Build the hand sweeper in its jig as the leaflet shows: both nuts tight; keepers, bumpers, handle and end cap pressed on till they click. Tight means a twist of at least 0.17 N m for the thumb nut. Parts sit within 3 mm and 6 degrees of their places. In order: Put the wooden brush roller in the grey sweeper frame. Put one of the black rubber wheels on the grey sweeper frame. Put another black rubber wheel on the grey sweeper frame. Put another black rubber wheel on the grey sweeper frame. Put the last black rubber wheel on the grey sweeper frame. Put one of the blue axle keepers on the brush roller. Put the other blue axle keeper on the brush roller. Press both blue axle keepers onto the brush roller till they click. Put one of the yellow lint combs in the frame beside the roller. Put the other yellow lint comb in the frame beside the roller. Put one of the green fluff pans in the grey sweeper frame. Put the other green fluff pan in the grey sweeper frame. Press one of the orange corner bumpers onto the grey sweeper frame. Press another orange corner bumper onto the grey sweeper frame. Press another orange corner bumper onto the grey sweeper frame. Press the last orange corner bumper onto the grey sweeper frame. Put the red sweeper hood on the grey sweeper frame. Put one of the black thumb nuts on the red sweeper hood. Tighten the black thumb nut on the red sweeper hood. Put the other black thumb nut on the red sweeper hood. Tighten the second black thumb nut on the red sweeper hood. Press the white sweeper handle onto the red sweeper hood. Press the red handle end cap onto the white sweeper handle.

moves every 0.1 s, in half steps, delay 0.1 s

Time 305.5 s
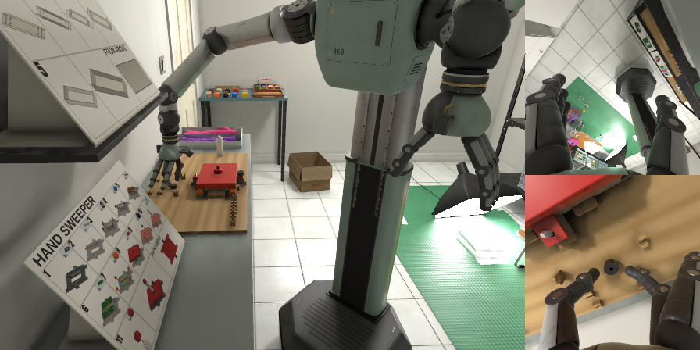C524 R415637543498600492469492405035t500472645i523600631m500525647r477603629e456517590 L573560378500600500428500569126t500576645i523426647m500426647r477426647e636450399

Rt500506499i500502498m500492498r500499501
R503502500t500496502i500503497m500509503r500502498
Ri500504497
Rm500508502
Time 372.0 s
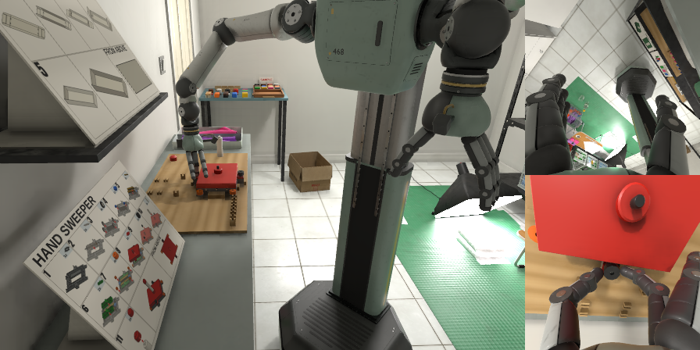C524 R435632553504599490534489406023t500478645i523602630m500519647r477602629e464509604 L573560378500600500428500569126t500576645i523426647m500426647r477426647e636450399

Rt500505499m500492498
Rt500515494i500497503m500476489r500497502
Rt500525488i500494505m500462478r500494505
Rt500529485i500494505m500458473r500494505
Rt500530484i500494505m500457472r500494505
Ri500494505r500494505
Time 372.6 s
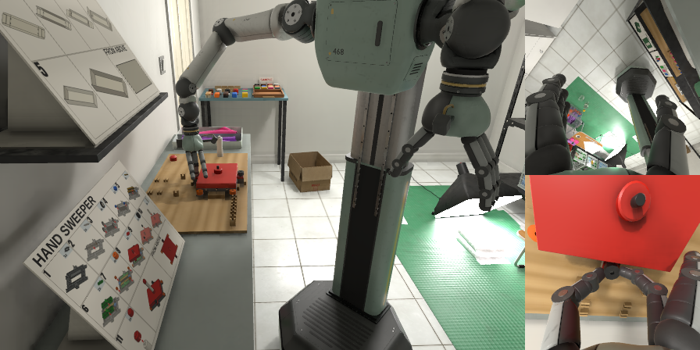C524 R434632553504599490534489406018t500481644i523598633m500516646r477598633e464509604 L573560378500600500428500569126t500576645i523426647m500426647r477426647e636450399

Rt500531483i500493505m500455469r500493505
Rr500493505
hold
R504498502500502500500i500496503r500495503
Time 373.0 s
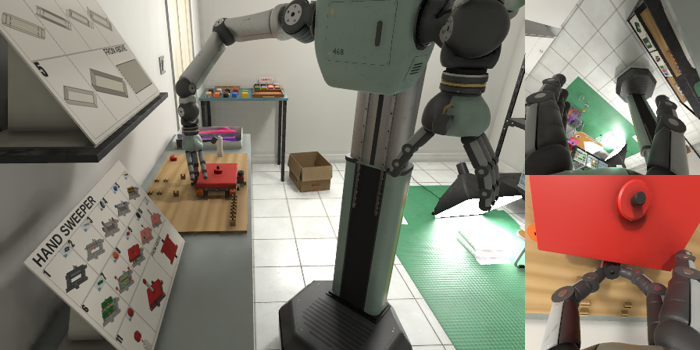C524 R434632553504599490533489406017t500482644i523590639m500516646r477591639e464509604 L573560378500600500428500569126t500576645i523426647m500426647r477426647e636450399

R504498502500518500500i500495503
R506498501500534500500
R506496501500544500500i500499500r500497502
R507496502500550500500i500499500r500497502
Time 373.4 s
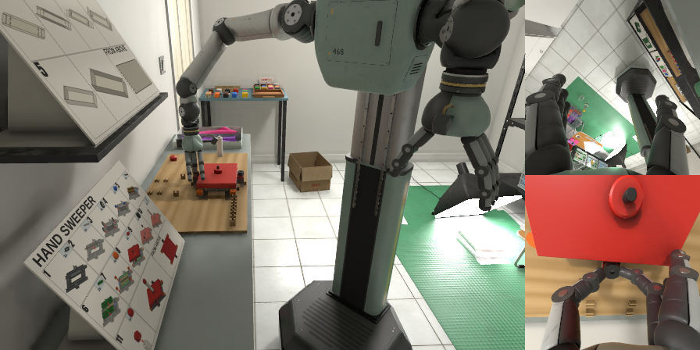C524 R434632553502599489521489403016t500482644i523585642m500516646r477586642e465508605 L573560378500600500428500569126t500576645i523426647m500426647r477426647e636450399

R508498501500552500500i500498501
R510498500500548500500t500530484i500496502r500499500
R510498500500530500500
R512498498499512498500
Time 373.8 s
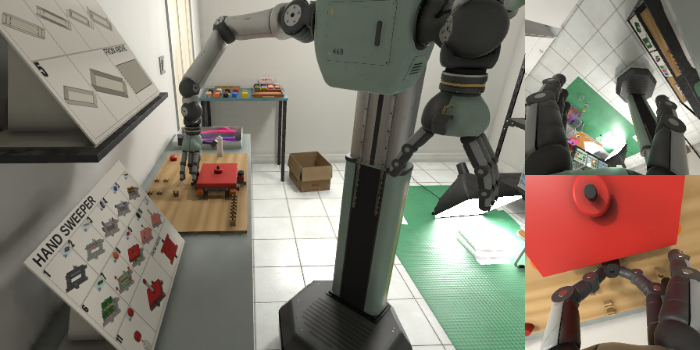C524 R433632553497599489486489402015t500483643i523583643m500515646r477583643e465507605 L572560378500600500428500569126t500576645i523426647m500426647r477426647e636450399

Ri500497501m500462473r500498501
hold
Rt500523487i500497501m500469478r500497502
Rr500498501
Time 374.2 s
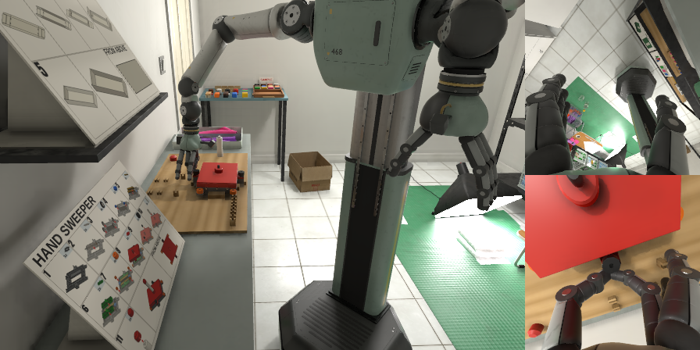C524 R431632554496599489480489403000t500490641i523580644m500502640r477582644e465506606 L572560378500600500428500569126t500576645i523426647m500426647r477426647e636451399

Rt500515493i500505497m500480488r500504497
Rt500498500i500514492m500502500r500511493
Rt500485504i500521487m500519505r500519488
Rt500484503m500523505r500516489
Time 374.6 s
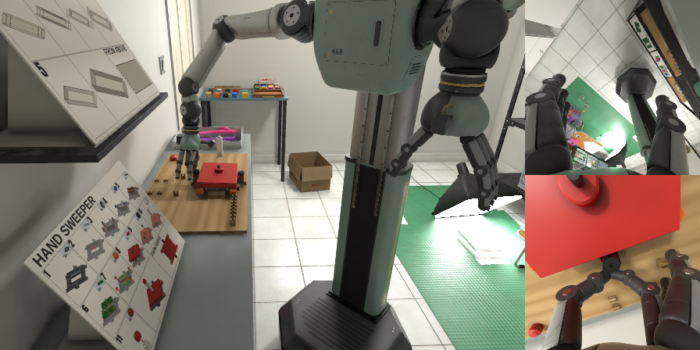C524 R431631554496599489480489403000t500490641i523583642m500503641r477584642e465506606 L572560378500600500428500569126t500576645i523426647m500426647r477426647e636451399

Rt500483504i500512491m500525506r500512490
R516500497t500488502i500506495m500518503r500505496
Rt500495501m500505501
Rt500499500m500497499
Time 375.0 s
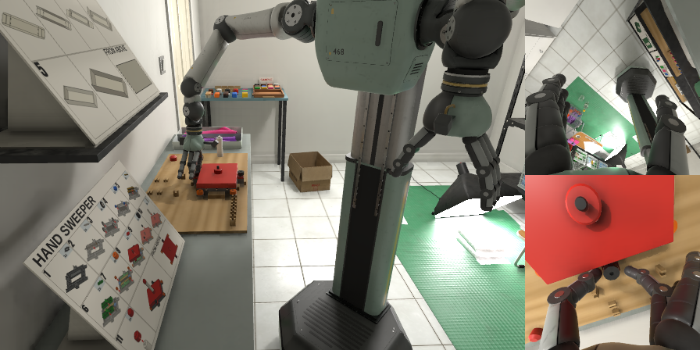C524 R435632553497599489481489403036t500474645i523601631m500528647r477598633e465507606 L573560378500600500428500569126t500576645i523426647m500426647r477426647e636451399

Rm500494499r500502498
hold
Rr500501499
Rt500501500
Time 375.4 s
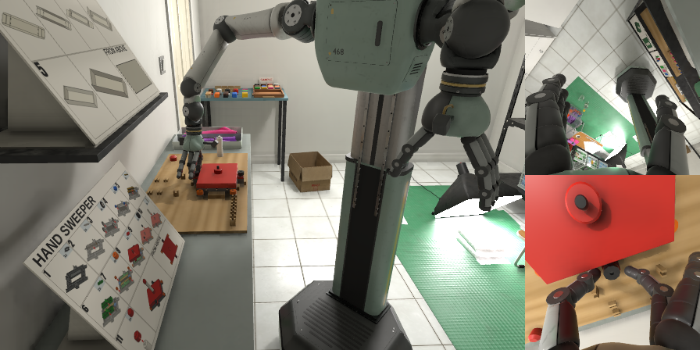C524 R435632553498599489481489403035t500473645i523602629m500525647r477602630e465507606 L573560378500600500428500569126t500576645i523426647m500426647r477426647e636450399

hold
hold
Rt500501500
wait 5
R503498500500482500500t500501500m500498500
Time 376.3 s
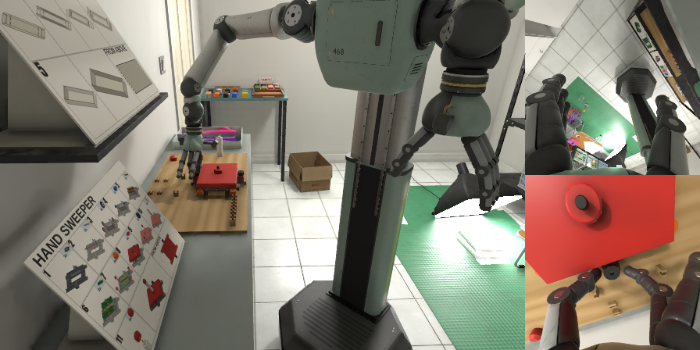C524 R435632553498599489481489403033t500474645i523602629m500524647r477602629e465507606 L573560378500600500428500569126t500576645i523426647m500426647r477426647e636450399

R503498500500466500500t500506498i500498502m500491497r500498502
R502498499500458500500t500511497i500494505m500483495r500494505
R500498500500460500500t500501500i500500499m500500501r500500499
R500498500500470500500t500498501i500502498m500505502r500502498
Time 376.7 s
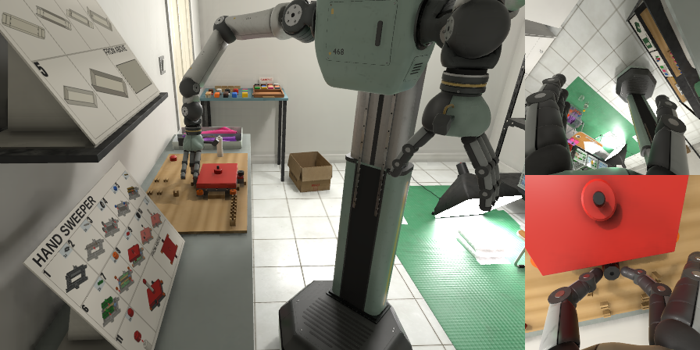C524 R435632553500599489501489401022t500478644i523601631m500518645r477601631e465507605 L573560378500600500428500569126t500576645i523426647m500426647r477426647e636450399

R503498500500482500500t500497501m500506502
R503498500
Rm500501500
hold
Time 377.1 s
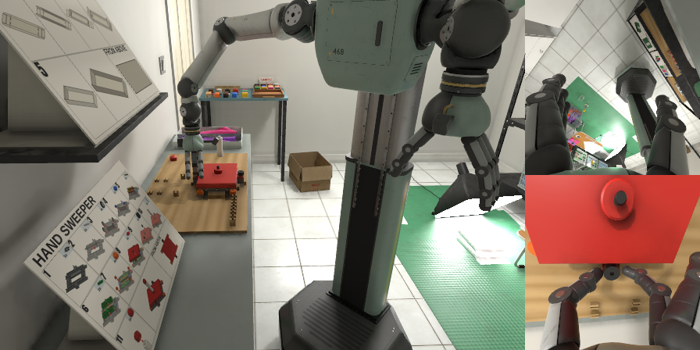C524 R435632553502599489516489402029t500476645i523603629m500523647r477603629e465508605 L573560378500600500428500569126t500576645i523426647m500426647r477426647e636450399

hold
Rt500503500m500496500
Rt500505500m500495500
R503500500m500495500
Rt500502500m500495500
Rm500498500
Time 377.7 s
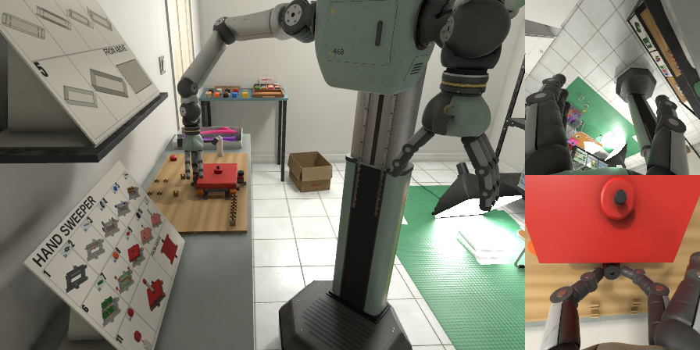C524 R435632553502599489516489402023t500479645i523603629m500519647r477603629e465508605 L573560378500600500428500569126t500576645i523426647m500426647r477426647e636450399

Rt500513495i500497503m500480492r500497503
Rt500525488i500494505m500464479r500494505
Rt500533482i500494505m500454468r500494505
Ri500494505m500456469r500494505
Ri500494505r500494505
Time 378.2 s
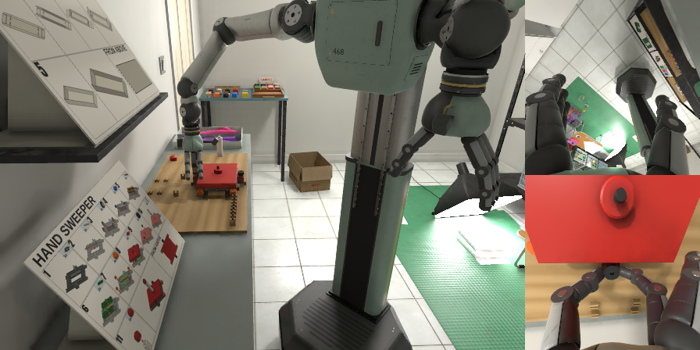C524 R434632553502599489516489402018t500481644i523598633m500516646r477598633e465508605 L573560378500600500428500569126t500576645i523426647m500426647r477426647e636450399

Ri500494505r500494505
Ri500493505r500493505
hold
hold
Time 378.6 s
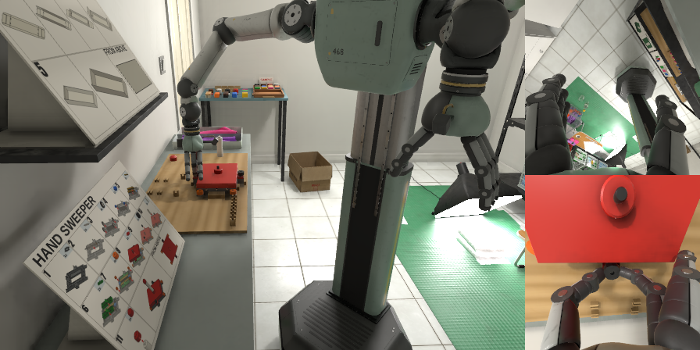C524 R434632553502599489516489402017t500481644i523592638m500516646r477592638e465508605 L573560378500600500428500569126t500576645i523426647m500426647r477426647e636450399

R506496501500504500500i500497502r500497502
R506496501500514500500
R506498501500520500500
R507498499500522500500
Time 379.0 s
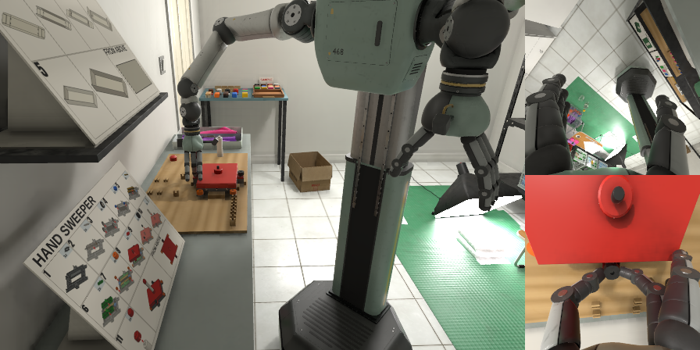C524 R434632553501599489512489401017t500481644i523588641m500516646r477588641e465508605 L573560378500600500428500569126t500576645i523426647m500426647r477426647e636450399

R507496499500520500500
hold
R509498498
hold
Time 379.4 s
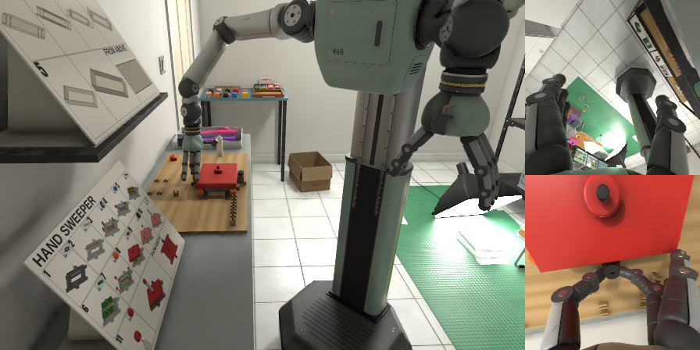C524 R434632553500599489500489401016t500482643i523587641m500515646r477587641e465508605 L572560378500600500428500569126t500576645i523426647m500426647r477426647e636450399

hold
R509498498499508498500
R509498498499516498500
R509498498500512500500
hold
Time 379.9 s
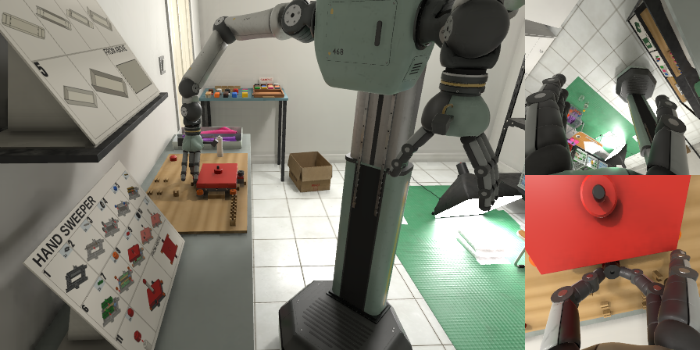C524 R434632553499599489495489401017t500482643i523587641m500516646r477587641e465507605 L572560378500600500428500569126t500576645i523426647m500426647r477426647e636450399

hold
R509498498499510498500
R509498498499516498500
R507496496500512500500
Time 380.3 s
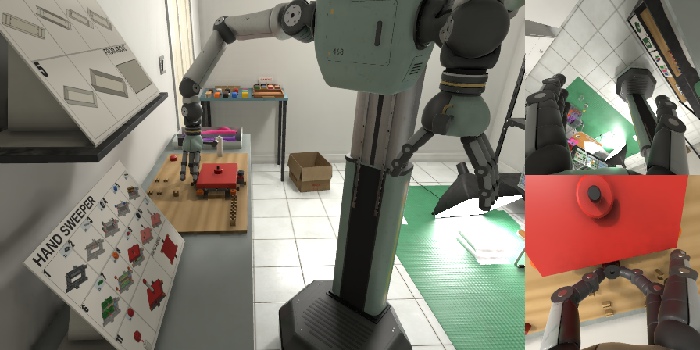C524 R434632553499599489491489401017t500482643i523587641m500516646r477587641e465507605 L572560378500600500428500569126t500576645i523426647m500426647r477426647e636450399

R507496496500506500500
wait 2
Rt500516494m500475488
Rt500499500m500499500
Rm500501500
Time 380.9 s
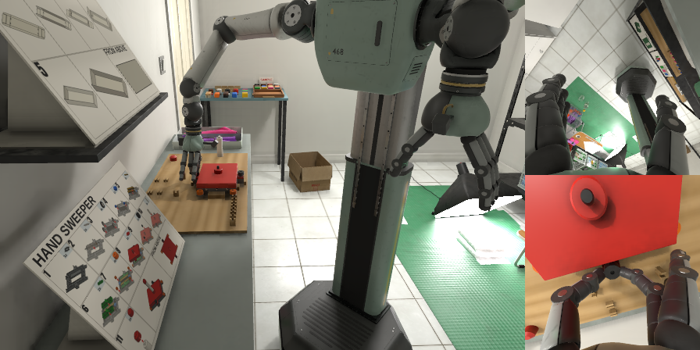C524 R434632553498599489486489402018t500481644i523587641m500516646r477587641e465507605 L573560378500600500428500569126t500576645i523426647m500426647r477426647e636450399

hold
R504498499t500501499
Rt500500499m500501500
Rt500496500i500501499m500505500r500501499
Rt500491500i500508494m500511500r500508494
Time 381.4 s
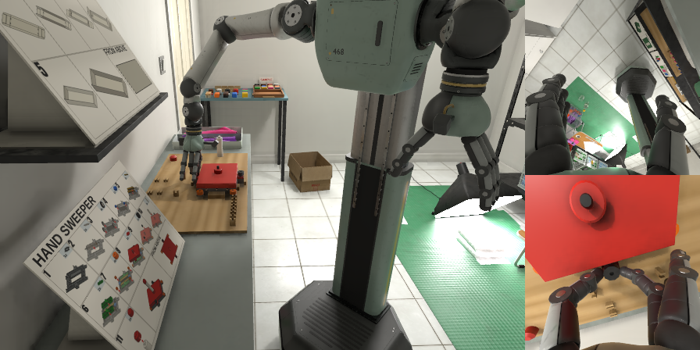C524 R435632553498599489486489402022t500478644i523587641m500518646r477587641e465507605 L573560378500600500428500569126t500576645i523426647m500426647r477426647e636450399

Rt500489501i500509494m500509500r500509494
Rt500493501i500511492r500511492
Rt500498501i500509492r500509493
Ri500507494r500507494
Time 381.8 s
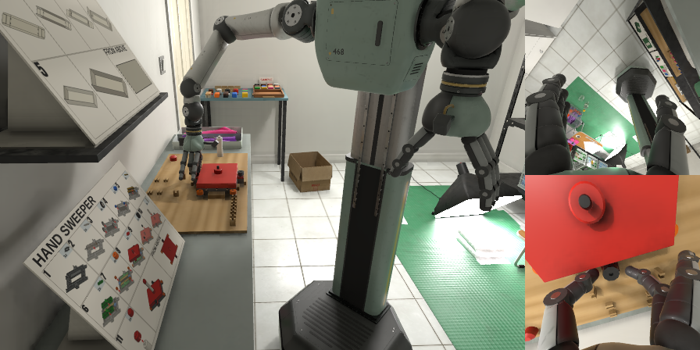C524 R435632553498599489486489402040t500470644i523595636m500527646r477595635e465507605 L573560378500600500428500569126t500576645i523426647m500426647r477426647e636450399

hold
hold
R503496500i500501499
R503494500r500501499
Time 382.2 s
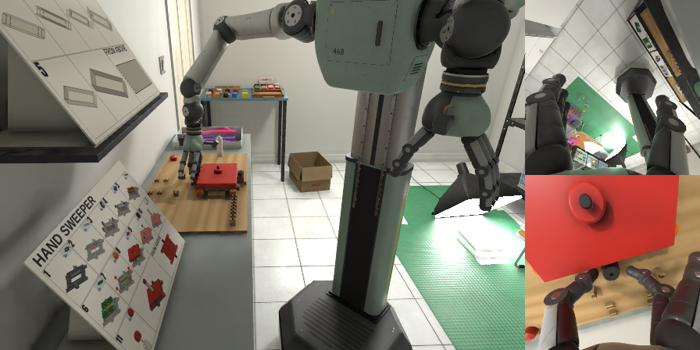C524 R435632553498599489486489402040t500470645i523602630m500528646r477602630e465507605 L573560378500600500428500569126t500576645i523426647m500426647r477426647e636450399

R501486502
R503472503
R503462503
R503464500
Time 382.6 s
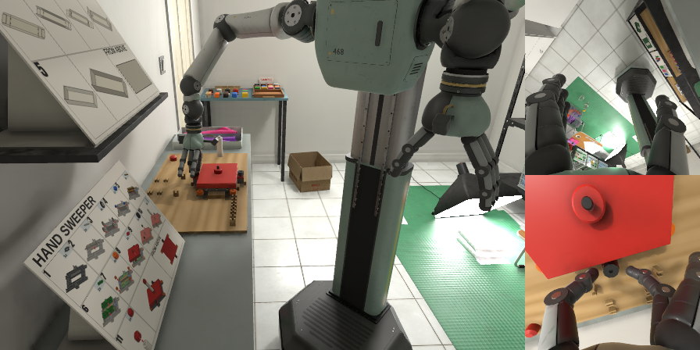C524 R435629553498599489486489402040t500470645i523602629m500528646r477603629e465505606 L573560378500600500428500569126t500576645i523426647m500426647r477426647e636450399

R502474499
hold
R503496500
hold
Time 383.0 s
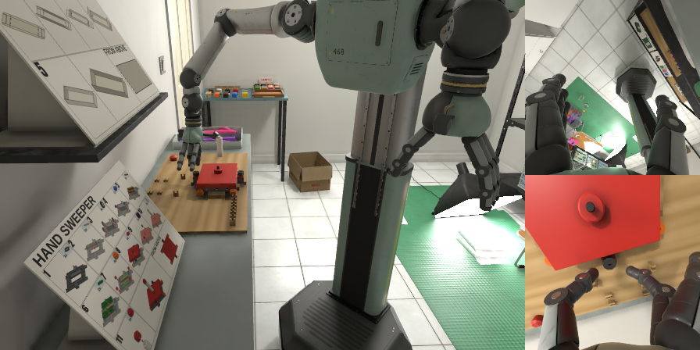C524 R435624553498599489486489402040t500470645i523602629m500528646r477603629e466501607 L573560378500600500428500569126t500576645i523426647m500426647r477426647e636450399

hold
R507494521500498500500t500497500m500504500
R513488541t500495500m500505500
R519484567503496500500e519454520
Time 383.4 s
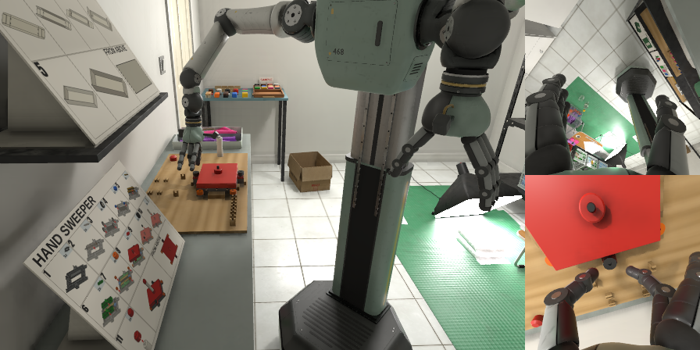C524 R435624554498599489486489402041t500470645i523602629m500528646r477603629e466500607 L573560378500600500428500569126t500576645i523426647m500426647r477426647e636450399

R523482587504494499500t500497500
R526480606504492499500
R529482616504492499500
R526478616506492501500
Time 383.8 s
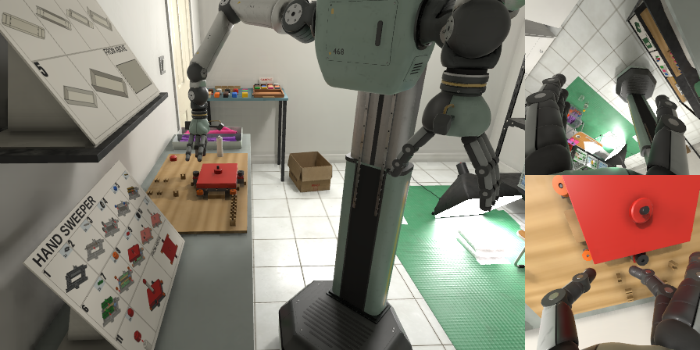C524 R439620572499600492490492401049t500466645i523602629m500532646r477603629e471488611 L573560378500600500428500569126t500576645i523426647m500426647r477426647e636450399

R522476609506492501500
R521478610504492499500
R523478613504492499500
R523476613504492502500
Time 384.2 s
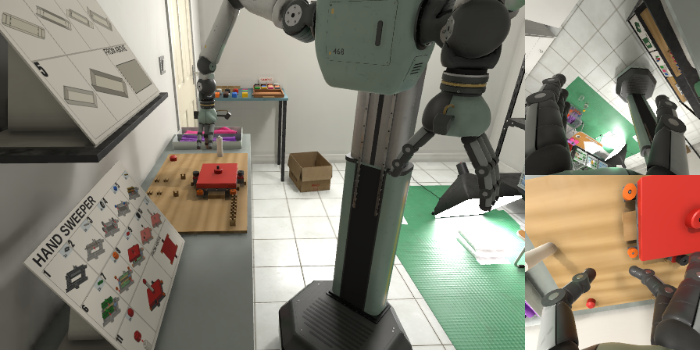C524 R444616597500600495496495400049t500466645i523602629m500532646r477603629e476476613 L573560378500600500428500569126t500576645i523426647m500426647r477426647e635450399

R523476613506494501500
R523480606504494499500
R521486591503494500500
R515502568503494500500
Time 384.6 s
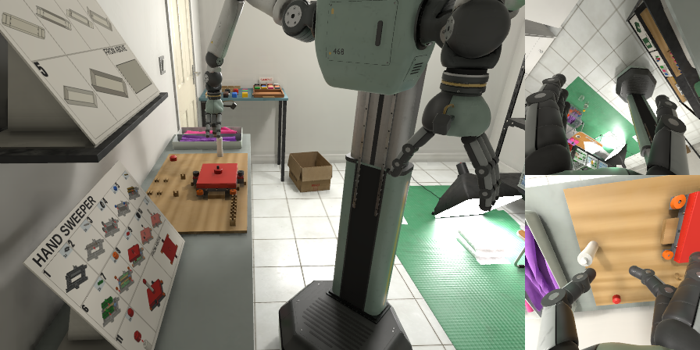C524 R448611621500600499501499400049t500466645i523602629m500532646r477603629e479469613 L573560378500600500428500569126t500576645i523426647m500426647r477426647e635450399

R508520538
R504540515
R504548505
R503544500
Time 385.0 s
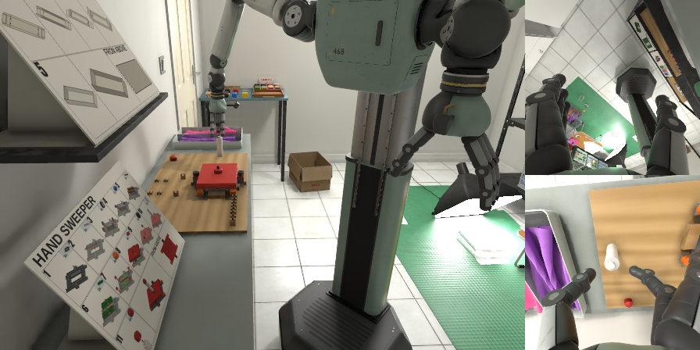C524 R450615631500600499504499400049t500466645i523602629m500532646r477603629e478474613 L573560378500600500428500569126t500576645i523426647m500426647r477426647e635450399

R502532499501500502500
R502516499
hold
R503498500
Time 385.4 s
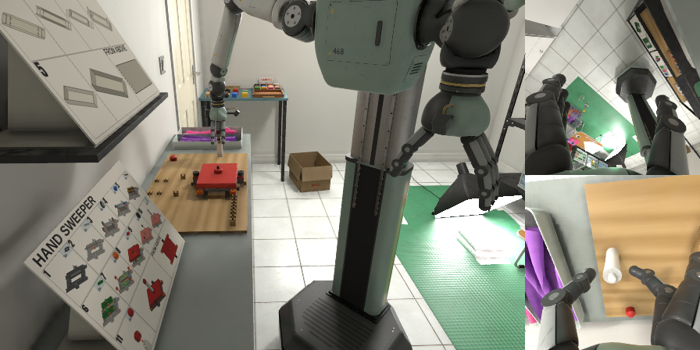C524 R450623631500600500504500400049t500466645i523602629m500532646r477603629e475480614 L573560378500600500428500569126t500576645i523426647m500426647r477426647e635450399

hold
hold
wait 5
R503498497
hold
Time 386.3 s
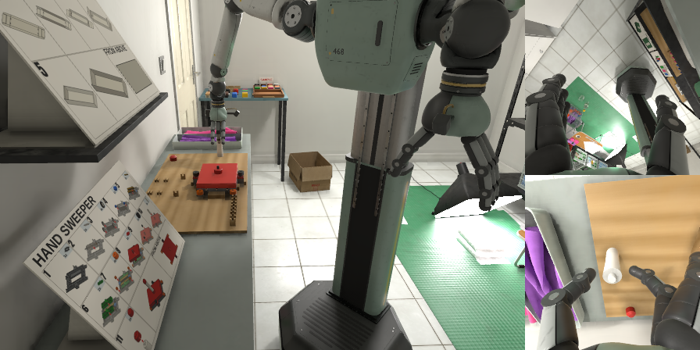C524 R450623631500600500504500400049t500466645i523602629m500532646r477603629e475480614 L573560378500600500428500569126t500576645i523426647m500426647r477426647e635450399

hold
hold
R500510500t500504500m500497500
R497524500t500505500m500495500
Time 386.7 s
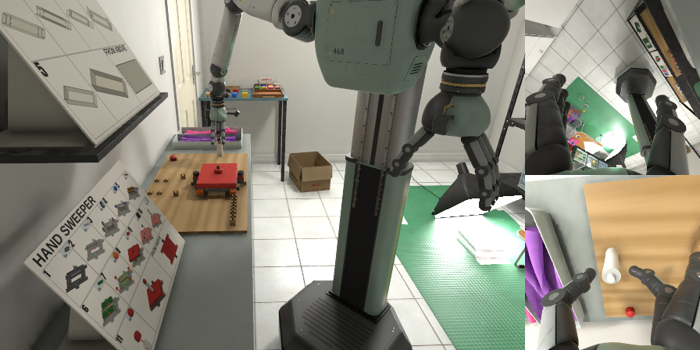C524 R450623631500600500504500400049t500466645i523602629m500532646r477603629e475480614 L573560378500600500428500569126t500576645i523426647m500426647r477426647e635450399

R500526500t500505500
R501518502t500505500m500495500
Rt500504499m500494499r500499501
R503500500t500514496i500496504m500480494r500495504
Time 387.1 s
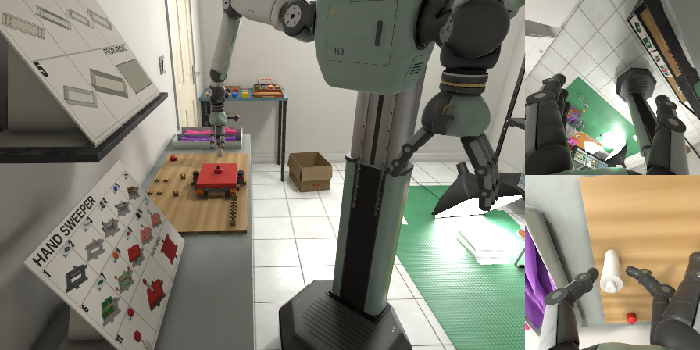C524 R449629631500600500504500400039t500471645i523602629m500527646r477603629e474485614 L573560378500600500428500569126t500576645i523426647m500426647r477426647e635450399

Rt500501500i500501500m500499500r500499500
Rr500501499
Rm500508503
hold
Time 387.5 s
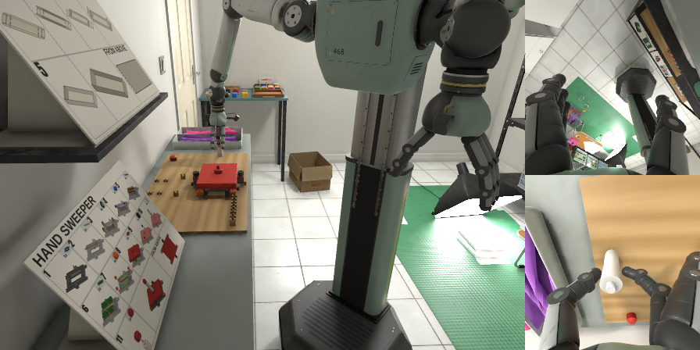C524 R449628631500600500504500400032t500474644i523602630m500523646r477601630e474485614 L573560378500600500428500569126t500576645i523426647m500426647r477426647e635450399

Rm500502500
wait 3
R504498502t500501500i500501499m500499500
R504498505t500505500m500496500
hold
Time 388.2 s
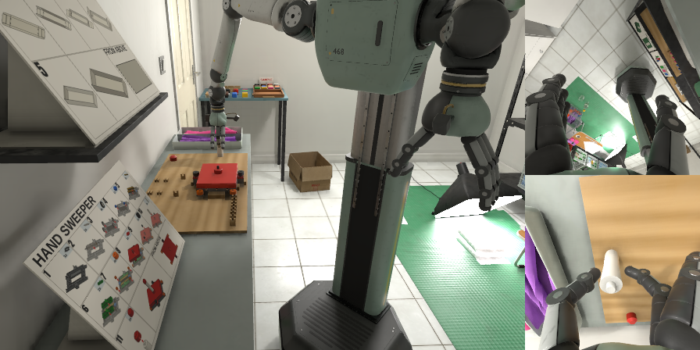C524 R449628631500600500504500400036t500473645i523601630m500526646r477603629e474485614 L573560378500600500428500569126t500576645i523426647m500426647r477426647e635450399

Rt500505500m500496500
Rt500505500m500496500
Rt500505500m500496500
Rt500501500m500499500
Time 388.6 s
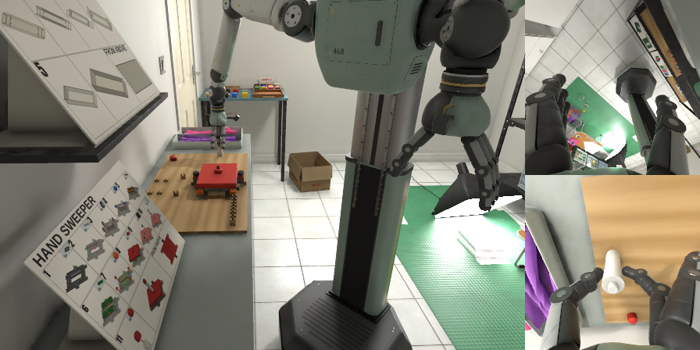C524 R449628631500600500504500400026t500478645i523601631m500522646r477603629e474485614 L573560378500600500428500569126t500576645i523426647m500426647r477426647e635450399

Rt500505498i500500499m500491497r500498502
Rt500511496i500497502m500482493r500494505
Rt500515494i500494505m500476490
Ri500494505r500494505
